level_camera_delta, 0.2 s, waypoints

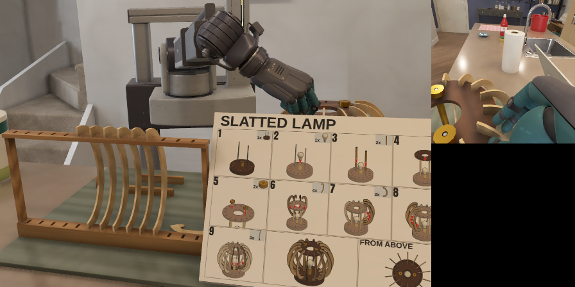R 171 241 961, 33 84 42, 80 -1 -60, 14, tips 15 33 122, 23 62 123, 6 62 123, -9 31 78, -18 32 71. Base. Camera 1412, -1 30 95, 100 3 0

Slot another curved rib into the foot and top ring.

R498487498500500500499t500500500i500499499m500500500r500500500l500500500
